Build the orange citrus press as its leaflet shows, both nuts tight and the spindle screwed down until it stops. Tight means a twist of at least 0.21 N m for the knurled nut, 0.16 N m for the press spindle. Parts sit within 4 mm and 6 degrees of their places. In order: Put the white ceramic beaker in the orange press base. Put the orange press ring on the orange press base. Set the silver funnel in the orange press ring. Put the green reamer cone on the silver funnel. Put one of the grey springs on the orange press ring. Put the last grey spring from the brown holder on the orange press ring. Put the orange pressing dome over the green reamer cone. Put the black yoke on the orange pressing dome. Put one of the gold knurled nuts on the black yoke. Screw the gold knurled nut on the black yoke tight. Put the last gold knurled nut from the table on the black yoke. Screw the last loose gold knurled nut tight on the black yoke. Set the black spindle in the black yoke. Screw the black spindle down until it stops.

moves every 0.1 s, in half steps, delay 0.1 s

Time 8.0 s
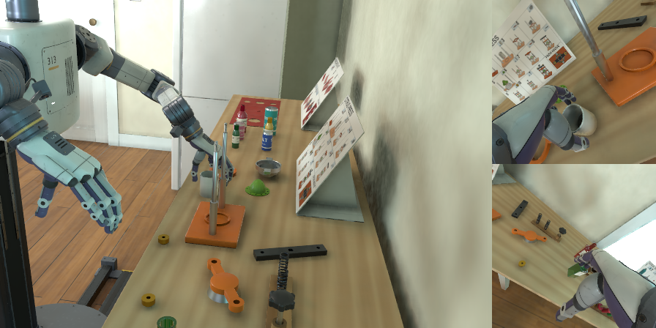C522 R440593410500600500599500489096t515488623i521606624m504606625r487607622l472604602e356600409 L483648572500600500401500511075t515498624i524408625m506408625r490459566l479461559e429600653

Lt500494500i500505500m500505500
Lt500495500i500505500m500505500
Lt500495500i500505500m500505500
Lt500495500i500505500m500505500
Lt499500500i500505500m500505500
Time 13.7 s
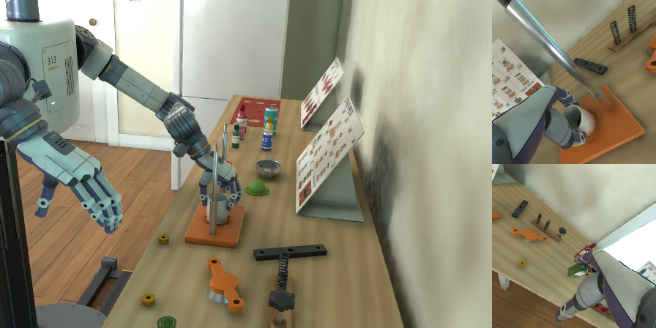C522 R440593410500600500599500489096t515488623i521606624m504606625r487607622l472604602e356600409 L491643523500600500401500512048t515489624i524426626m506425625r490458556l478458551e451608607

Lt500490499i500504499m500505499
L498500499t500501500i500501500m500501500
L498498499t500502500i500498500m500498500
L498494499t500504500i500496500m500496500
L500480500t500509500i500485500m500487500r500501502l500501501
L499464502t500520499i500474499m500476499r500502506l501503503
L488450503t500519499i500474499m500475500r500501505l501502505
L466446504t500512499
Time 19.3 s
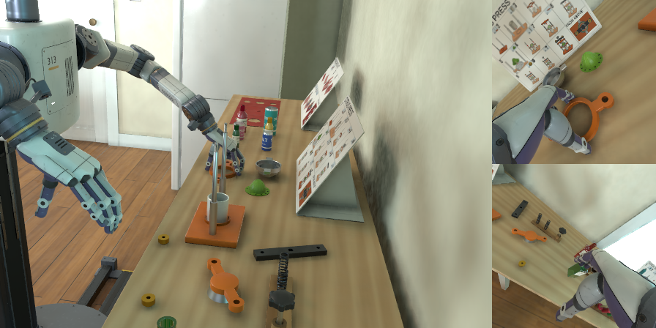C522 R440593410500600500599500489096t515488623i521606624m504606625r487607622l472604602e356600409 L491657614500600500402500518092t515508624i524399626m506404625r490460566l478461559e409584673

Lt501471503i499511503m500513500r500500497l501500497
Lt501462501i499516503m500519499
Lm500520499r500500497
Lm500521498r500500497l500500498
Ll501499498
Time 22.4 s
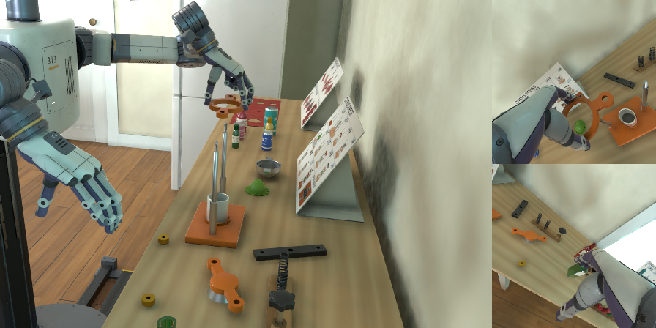C522 R440593410500600500599500489096t515488623i521606624m504606625r487607622l472604602e356600409 L492582545500600501401500512085t515503625i524402627m506404625r490457556l478459551e461562626

L499512398498498499500e521498405
L497520426e512504433
L496532464e505512468
L493530492
L496518505
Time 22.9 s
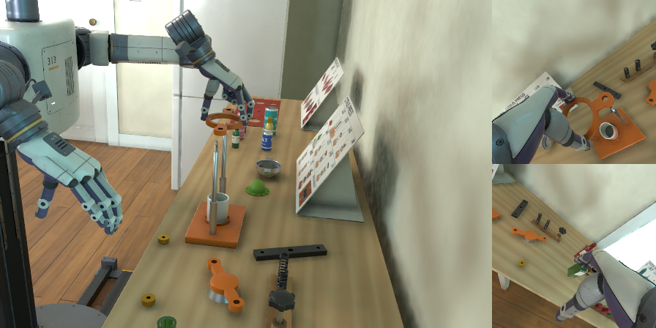C522 R440594410500600500599500489096t515488623i521606624m504606625r487607622l472604602e356600409 L492586523500600500401500511085t515503625i524402627m506404625r490457556l478459551e466561607

L499504504
hold
hold
hold
hold
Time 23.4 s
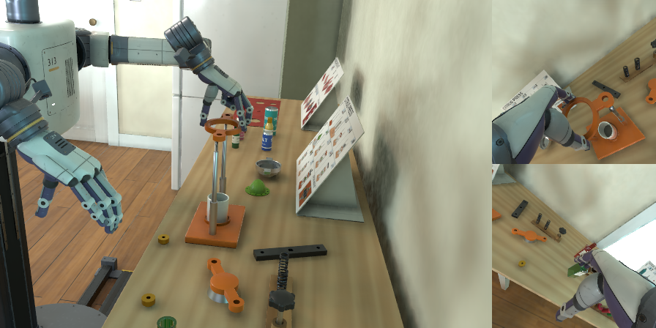C522 R440593410500600500599500489096t515488623i521606624m504606625r487607622l472604602e356601409 L492589524500600500401500511085t515503625i524402627m506404625r490457556l478459551e466563608

Lt502464499i499514502m500519498l500499500
L498500503499502502500
L495502503496502502500
L495504503495502503500
L496506505494502501500
L498508503497502500500
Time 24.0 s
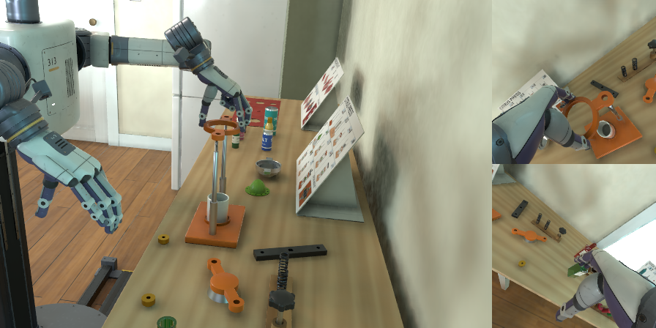C522 R440593410500600500599500489096t515488623i521606624m504606625r487607622l472604602e356601409 L491589524499600498401499512084t516502625i524402627m506404625r490456556l478458551e465564609

L499510502
L498510499
L500510500
L500510500
L500510500
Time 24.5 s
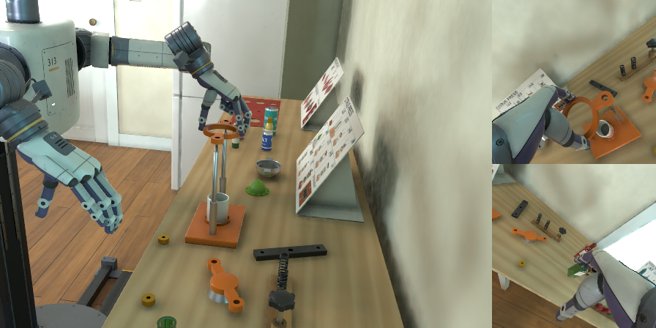C522 R440593410500600500599500489096t515488623i521606624m504606625r487607622l472604602e356601409 L491592525499600497401499513084t516502625i524402627m506404625r490456556l478458551e465566610

L498510499
L498510499
L500510500
L500510500
L499510502
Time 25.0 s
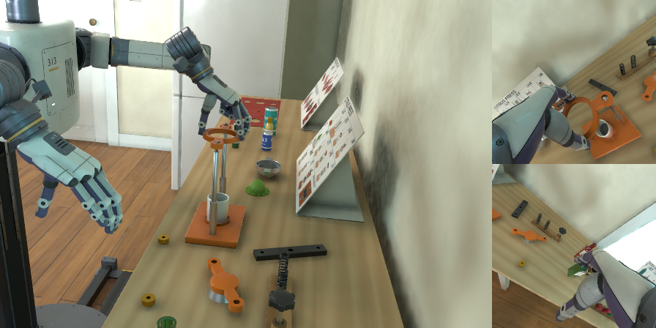C522 R440593410500600500599500489096t515488623i521606624m504606625r487607622l472604602e356601409 L491595525499600497401500513084t516502625i524402627m506404625r490456556l478458551e465568611

L499510502
L500510500
L500510500
L498510499
L498510499
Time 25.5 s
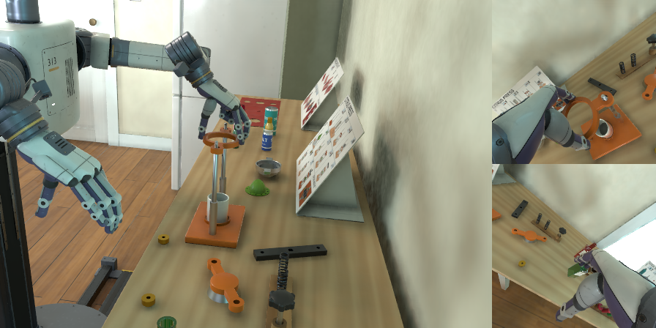C522 R440593410500600500599500489096t515488623i521606624m504606625r487607622l472604602e356601409 L491598525499600497401500513084t516502625i524402627m506404625r490456556l478458551e465569611

hold
L500502500
hold
hold
hold
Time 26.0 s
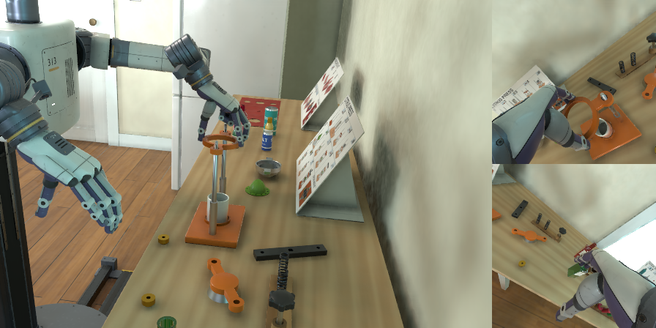C522 R440593410500600500599500489096t515488623i521606624m504606625r487607622l472604602e356601409 L490599525499600497401499513084t515502625i524402627m506404625r490456556l478458551e465570611

hold
L500502500503500500500
L500510497510500497500
L500526497512500497500
L500542497
L500556500
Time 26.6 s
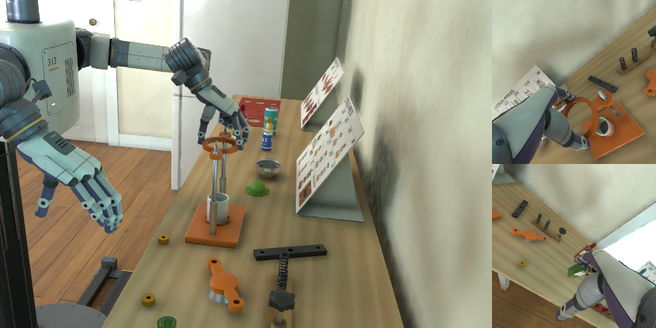C522 R440593410500600500599500489096t515488623i521606624m504606625r487607622l472604602e356601409 L490602525500600502401500513084t515502625i524402627m506404625r490456556l478458551e465570609

L500560500
L500562500
L500562500
L500564500
L500564500
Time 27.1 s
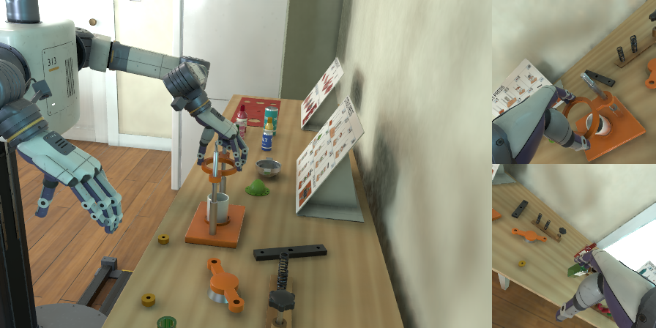C522 R440593410500600500599500489096t515488623i521606624m504606625r487607622l472604602e356601409 L490617525500600503401500513084t515502625i524402627m506404625r490456556l478458551e464578610

L500558500
L500548500
L500534500
L498524499
L498514499
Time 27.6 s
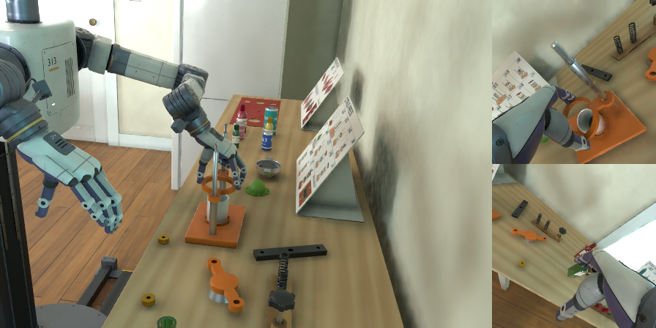C522 R440593410500600500599500489096t515488623i521606624m504606625r487607622l472604602e356601409 L491629525500600503401500513084t515502625i524402627m506404625r490456556l478458551e462585611

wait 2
Lt501473501i499511502m500514500
L500500500t500491501i500504501m500505500
L501498498t500501500i500499500m500499500
L501494498t500503500i500498500m500497500
L500480500t500504500i500498500m500495500
L493466499t500505499i500496499m500491500r500502503l501502503
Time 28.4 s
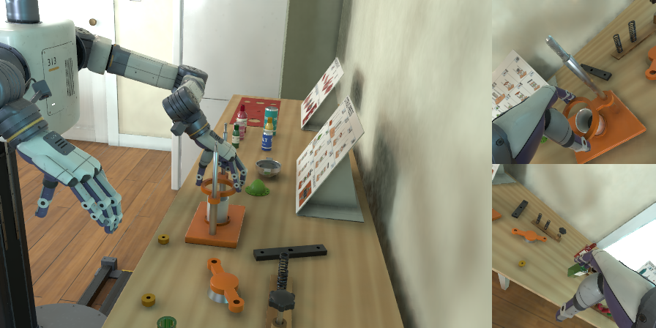C522 R440593410500600500599500489096t515488623i521606624m504606625r487607622l472604602e356601409 L490629525500600503401500513089t515505625i524400626m506402625r490456556l478458551e462586610

L465458503t500505499i500495499m500493500r500501503l500501503e504478501
L432462505m500496500r500501505l500501504
L405472514r500501503l500501502
L393482526500496500500m500501500r500503504l501503504e499502504
L407490557500484500500r500502504l501502503e502476524
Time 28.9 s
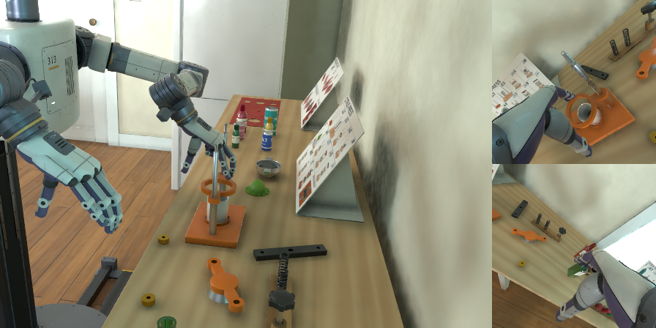C522 R440593410500600500599500489096t515488623i521606624m504606625r487607622l472604602e356600409 L480621525501600502401500513096t515511623i524397625m506394625r490458561l478459555e462583611

L435496589500470500500r500501505l501501503e501448547
L469496618502458501500r500500502e496428573
L494496628502452501500r500500502e489418585
L513498627502450501500l500499501e482410585
L525506621502448501500e476416580
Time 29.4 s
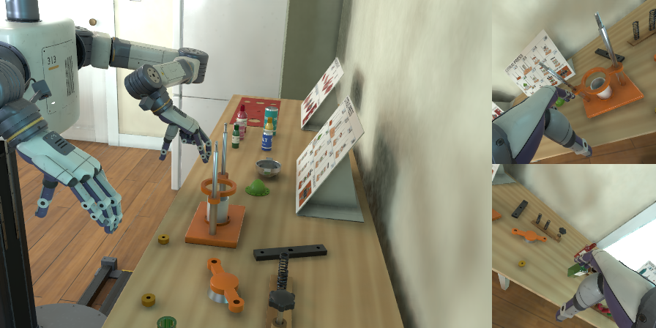C522 R440593410500600500599500489096t515488623i521606624m504606625r487607622l472604602e356600409 L466620545501600502401501490096t515511623i524397625m506395625r490460565l479462559e461572623

L541510616500446500500e468428577
L555512612500446500500e464454568
L572520602500446500500e467484558
L588524589499448502500e474502543
L599524578500450500500
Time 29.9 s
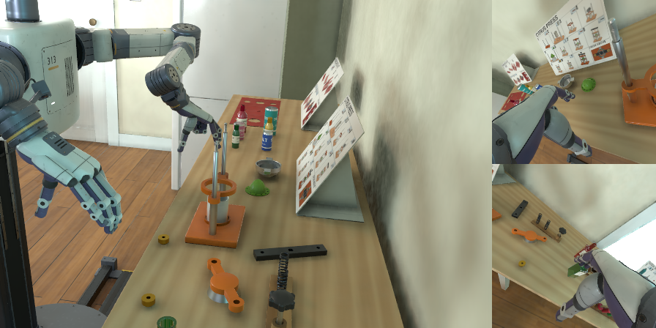C522 R440593410500600500599500489096t515488623i521606624m504606625r487607622l472604602e356601409 L476622572500600502414501449096t515511623i524397625m506395625r490460566l479461559e454558640

L604522571500450500500
L604522569501450498500
L603526570498450499500
L596526572500452497500
L593524576500452497500e511512483
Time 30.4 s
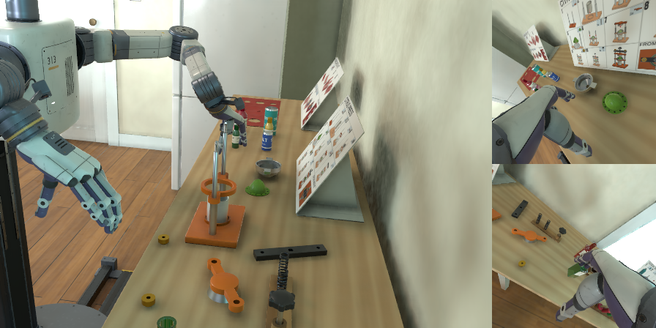C522 R440593410500600500599500489096t515488623i521606624m504606625r487607622l472604602e356600409 L499628590499600501441500419096t515511623i524397625m506395625r490460566l479461559e452562643

L593522576501452498500e515508474
L597522574500452497500
L597528571498454499500
L587534561500460497500
L559542538501472498500
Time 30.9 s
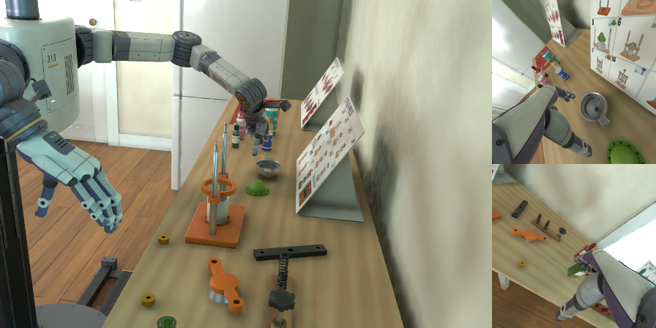C522 R440593410500600500599500489096t515488623i521606624m504606625r487607622l472604602e356600410 L521634608499600500477500403096t515511623i524397625m506395625r490460566l479461559e455565637

L530542516501486498500
L508530503
L501512498
hold
hold
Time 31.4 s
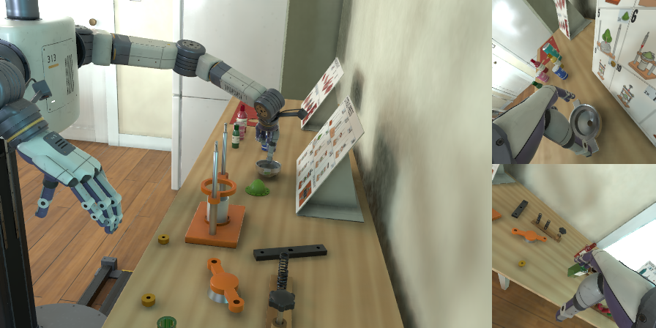C522 R440593410500600500599500489096t515488623i521606624m504606625r487607622l472604602e356600410 L529641613500600500490500401096t515511623i524397625m506395625r490460566l479461559e458570630

hold
L500500500t500501500i500496499m500499500
Lt500507497i499489495m500495498r500500504l500501501
Lt500516492i498483491m499487493r498490529l501502514
Lt501521487i497479486m499484490r496455548l497481540
Lt499518487i498482486m498484488r496421537l492438540
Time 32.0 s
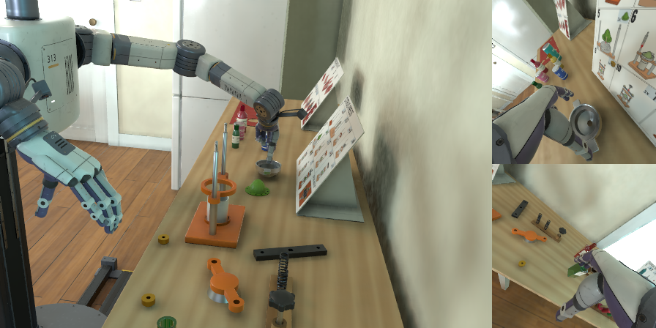C522 R440593410500600500599500489096t515488623i521606624m504606625r487607622l472604602e356600410 L529641613500600500489500401096t515518620i523388621m506390623r490460574l479462563e458570630

Lt500511490i499489490m499488490r498425513l488416511
Lm499491493r502455494l493435488
Lt500501498r502483493l499471483
Lt498500499m500497498r501489494l501491490
L500508500500498500500t500498502i500502502m500501501r500495498l501497497
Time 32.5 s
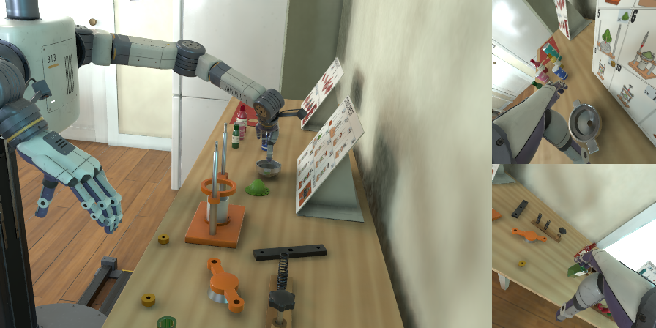C522 R440593410500600500599500489096t515488623i521606624m504606625r487607622l472604602e356600410 L529641613500600500489500401096t515536607i521370607m504371609r488377609l469380589e458570630

L500520500t501491506i500507504m500504502
L499534502500498500500t501496503i500503502m500502501
L497540500t501488507i500508504m500505502
L497542500t500503498i500498499m500500501
L498538499
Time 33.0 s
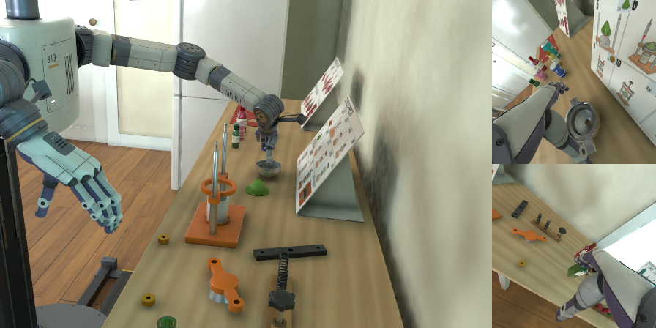C522 R440593410500600500599500489096t515488623i521606624m504606625r487607622l472604602e356600410 L529646614500600500491500400096t515530611i521375610m504373610r488372607l470377586e458573629

L500528500i500496498
hold
hold
hold
Lt500498503i500504504m500505504r500505504l502504505
Lt500496504
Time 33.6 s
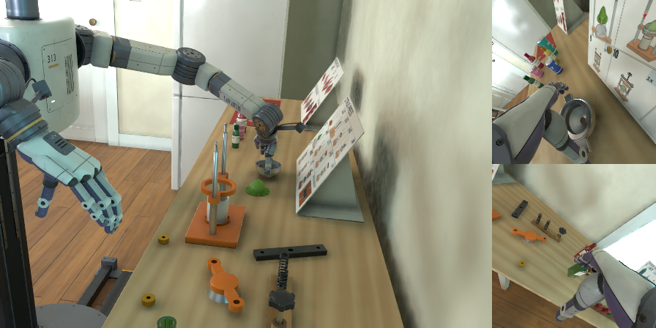C522 R440593410500600500599500489096t515488623i521606624m504606625r487607622l472604602e356600410 L529652613500600500490500400096t515533609i521373609m504373611r488372607l470377586e458576628

Lt500496504i500505504m500505504r500505504l501504505
Lt500497502i500506504m500505504r500505504l501504504
Lt500498501i500506504m500505503r500505504l501504504
Lt500498501i500505504m500505504r500505504l500505505
Lt500497501i500504503m500505503r500505504l500505504
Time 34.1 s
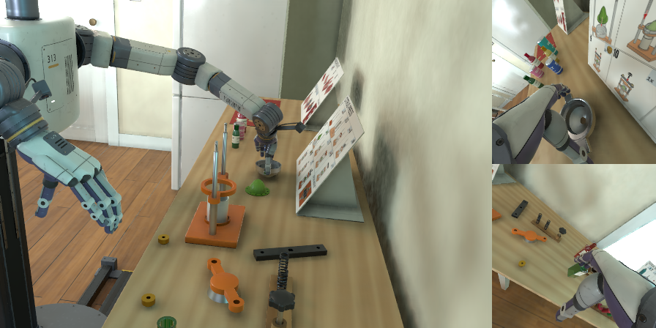C522 R440593410500600500599500489096t515488623i521606624m504606625r487607622l472604602e356600410 L529652614500600500491500400096t515529613i521381616m504381617r488380613l472384593e458576628

Lt500497502i500505503m500504503r500506504l500505504
Lt500496502i500506503m500505503r500506504l500505503
Lt500496503i500501500m500505503r500507503l500505503
Lt500497502i500502501m500501500r500503502l500502502
Lt500492503i500505502m500502500
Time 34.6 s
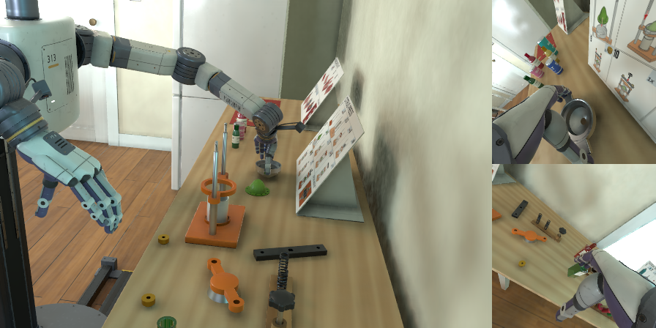C522 R440593410500600500599500489096t515488623i521606624m504606625r487607622l472604602e356600410 L529651614500600500491500400096t515524616i521385619m504385621r488388619l472392599e458576628

Lt500487505i500509504m500505500
Li500510504m500506501
Lt499487504i500513505m500509502r500503501l500502502
hold
hold
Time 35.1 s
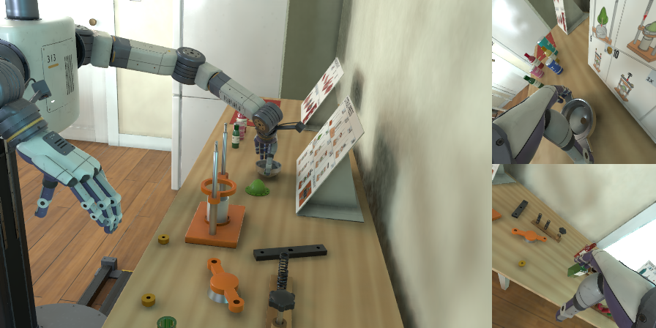C522 R440593410500600500599500489096t515488623i521606624m504606625r487607622l472604602e356600410 L529651613500600500490500400096t515522618i521385619m504385621r488391621l472394601e458576628

L498482499t499487504
L495458493500502500500
L488426480500512500500e497456526
L477406467500522500500e494444533
L469392458500530500500t498489503i499514505
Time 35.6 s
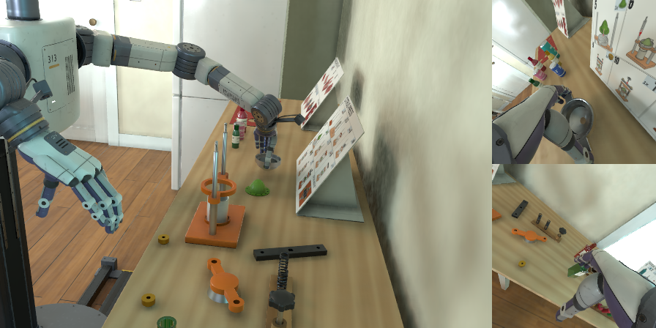C522 R440593410500600500599500489096t515488623i521606624m504606625r487607622l472604602e356600410 L527643611500600500486500401096t516521619i522384619m504384621r488392621l472396602e458573630

L465390454500534500500
L463388453502534501500
Re502500501 L465386454502534501500e486442525
L465382454500534500500e488438519
L463380453499534502500t498490503i500515506m501510503
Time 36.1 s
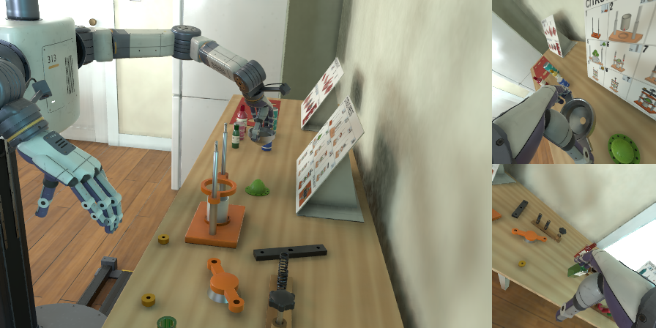C522 R440593410500600500599500489096t515488623i521606624m504606625r487607622l472604602e356600410 L519617601501600500460501408096t516521619i521384619m504384621r488392621l472396602e455559639

L461384449499534502500
L460394444499534502500e492450504
L453406433500538500500e493436492
L445420421500538500500t498490503e494422482
L433444407502538501500e497430475
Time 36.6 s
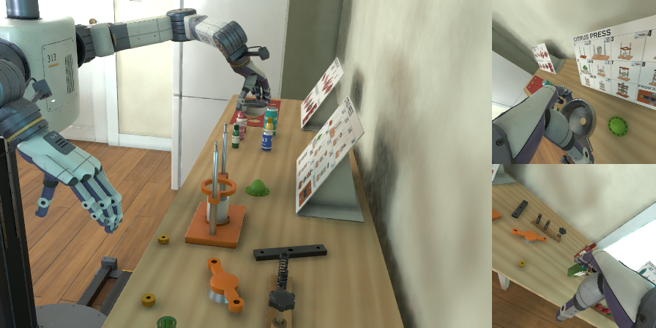C522 R440593410500600500599500489096t515488623i521606624m504606625r487607622l472604602e356600410 L510592587501600500436500423096t515521619i522385619m505385621r488392621l472396602e452546641

L426466399500536503500e506450467
L423486394500536503500e513468457
L426492394499534502500e512460449
L426500394499534502500e514462440
L427502392500534500500e516468434
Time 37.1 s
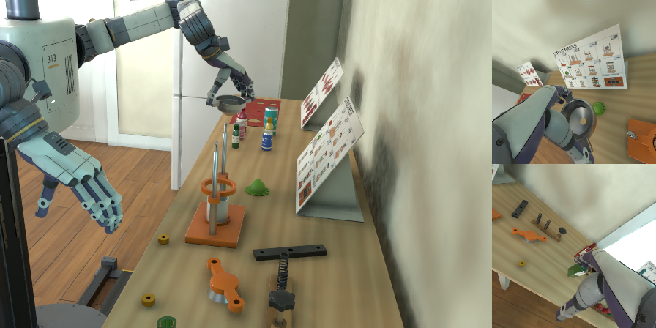C522 R440593410500600500599500489096t515488623i521606624m504606625r487607622l472604602e356600410 L493585563500600500416500445096t515522618i522385620m505385622r488392621l472396602e454534632

L424502392500534500500e520482429
L424500392499534502500e519486424
L426502394499536502500e516488421
L426512396499538502500e514494420
L435538411499540502500e516510431
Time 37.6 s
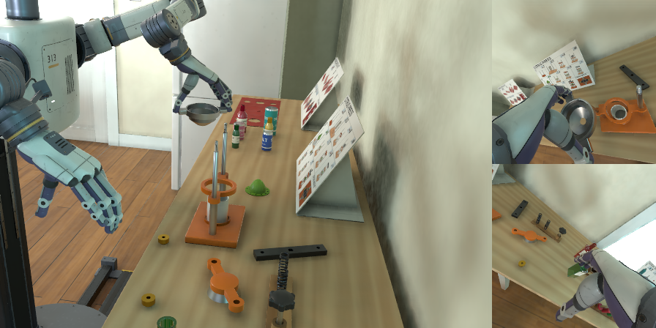C522 R440593410500600500599500489096t515488623i521606624m504606625r487607622l472604602e356600410 L476586538500600501404500471096t515522618i522385620m505385622r488392621l472396602e458528615

L449566429499542502500
L471600459500542500500t499491503i498515505
L488618483498538499500
L514610495497530500500e519578515
L534590496499522502500
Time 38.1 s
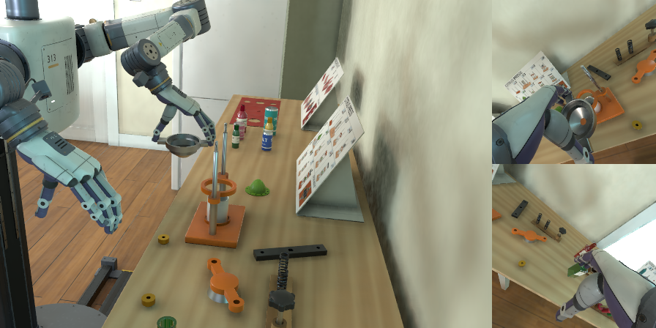C522 R440593410500600500599500489096t515488623i521606624m504606625r487607622l472604602e356600410 L467605525500600501400500503096t515522618i521386620m504386622r488392621l472396602e463536604

L556556493500512500500
L569532490500506500500
L577514492498502499500
L578508495
L569502496e500506503
